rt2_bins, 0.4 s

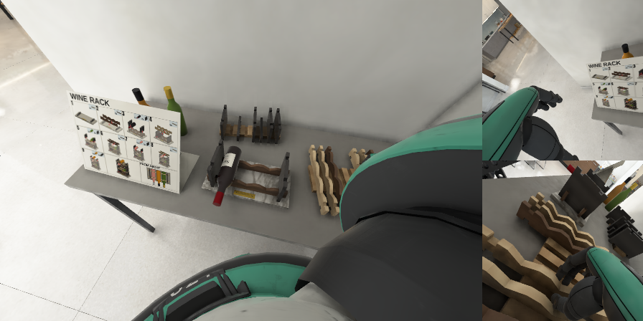R 176 -636 36, 3 5 -100, 52 85 6, 19, tips 15 30 124, 24 64 125, 6 63 125, -10 40 66, -22 39 60. L 484 356 517, 0 0 -100, -100 0 0, 96, tips 15 12 123, 21 -106 124, 4 -106 125, -13 -107 122, -28 -104 102. Base. Head -27 50. Camera 93 -35 603, 53 -29 -80, -45 -89 3

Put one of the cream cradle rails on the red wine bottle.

0 128 128 128 128 128 128 232 128 131 128 128 123 128 128 123 128 128 128 128 128 128 128 128 128 128 128 128 128 0 128 128 128 128 128 128 128 128 128 128 128 128 128 128 128 128 128 128 128 128
